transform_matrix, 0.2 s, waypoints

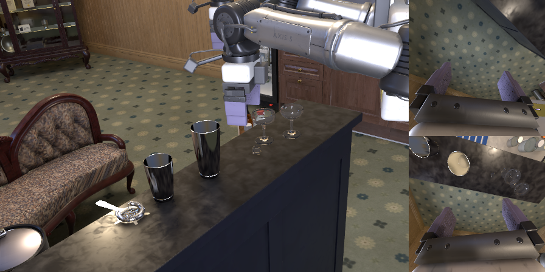R 531 34 433, 0 0 -100, 0 -100 0, 94. L 357 462 405, 0 0 -100, 0 -100 0, 94. Base. Camera 136 1213 734, 35 -83 -44, -94 -34 -9
right matrix: 1.000 -0.001 0.000 0.531 -0.001 -1.000 0.000 0.034 0.000 0.000 -1.000 0.433; gripper: 0.094
left matrix: 1.000 0.000 0.000 0.357 0.000 -1.000 0.000 0.462 0.000 0.000 -1.000 0.405; gripper: 0.094
base: 0.000 0.000 0.000

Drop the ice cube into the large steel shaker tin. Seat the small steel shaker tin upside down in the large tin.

right matrix: 0.977 -0.212 0.003 0.523 -0.212 -0.976 -0.044 0.018 0.013 0.042 -0.999 0.403; gripper: 0.083
left matrix: 0.978 0.176 0.113 0.387 0.196 -0.961 -0.195 0.469 0.074 0.213 -0.974 0.379
